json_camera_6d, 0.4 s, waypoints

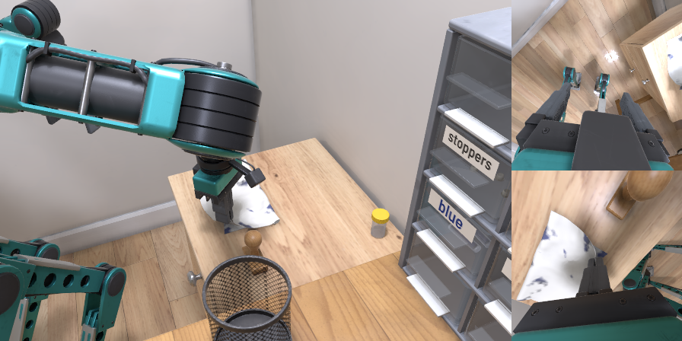R -62 87 880, 6 79 61, -45 57 -69, 2. L -371 -101 909, 6 79 61, 91 21 -36, 94. Camera 633, -6 -79 -61
{"right": {"position": [-0.062, 0.087, 0.880], "rotation": [0.891, 0.235, -0.388, -0.450, 0.569, -0.688], "gripper": 0.002}, "left": {"position": [-0.371, -0.101, 0.909], "rotation": [0.413, -0.575, 0.706, 0.909, 0.212, -0.358], "gripper": 0.094}}

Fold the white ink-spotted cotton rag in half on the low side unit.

{"right": {"position": [-0.058, 0.097, 0.888], "rotation": [0.893, 0.232, -0.386, -0.446, 0.571, -0.689], "gripper": 0.021}, "left": {"position": [-0.371, -0.101, 0.909], "rotation": [0.413, -0.575, 0.706, 0.909, 0.212, -0.358], "gripper": 0.094}}
